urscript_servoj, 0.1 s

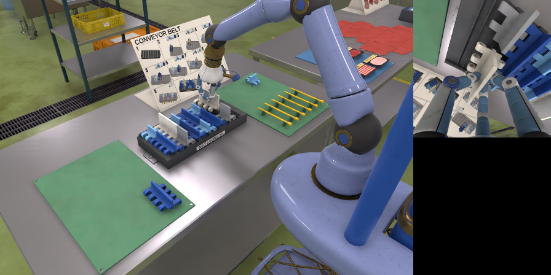R joints 11 34 15 91 -14 46 -80, 606 -7 96, 18 -3 -98, 0 100 -3, 1, tips 0 -11 146, 5 5 145, -4 6 144. Torso joints 530. Base. Camera -137 717 725, 56 -54 -62, -69 -72 0
servoj([0.1888, 0.5913, 0.2660, 1.5955, -0.2523, 0.8084, -1.3891])
rq_move(254)
set_thumb([0.000, -0.011, 0.146])
set_index([0.005, 0.005, 0.145])
set_middle([-0.004, 0.006, 0.144])
set_torso([0.530])
set_base([0.000, 0.000, 0.0000])

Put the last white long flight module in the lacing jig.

servoj([0.1887, 0.5917, 0.2653, 1.5997, -0.2533, 0.8030, -1.3876])
rq_move(223)
set_thumb([-0.001, 0.011, 0.132])
set_index([-0.018, -0.011, 0.125])
set_middle([0.016, -0.009, 0.126])
